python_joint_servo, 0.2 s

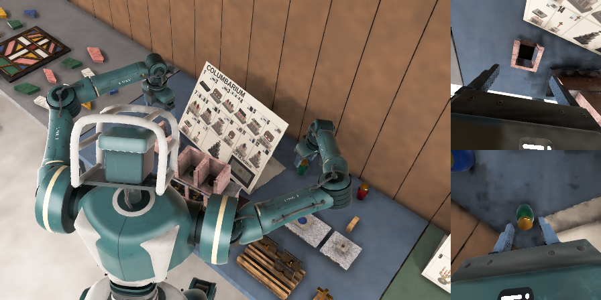R joints 109 62 -124 76 -71 66 -32, 529 -434 69, 15 13 -98, -65 76 0, 51. L joints 102 21 -91 75 -80 96 -157, 532 95 191, 1 0 -100, -51 -86 -1, 104. Torso joints 346. Base. Camera -551 -299 1308, 65 9 -75, 19 -98 4
right.servo_j([1.899, 1.079, -2.160, 1.333, -1.235, 1.149, -0.558])
right.gripper.move(0.051)
left.servo_j([1.788, 0.375, -1.595, 1.310, -1.396, 1.673, -2.735])
left.gripper.move(0.104)
torso.move(0.346)
base.move(0.000, 0.000, 0.000)

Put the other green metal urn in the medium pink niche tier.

right.servo_j([1.904, 1.002, -2.177, 1.276, -1.252, 1.250, -0.578])
right.gripper.move(0.047)
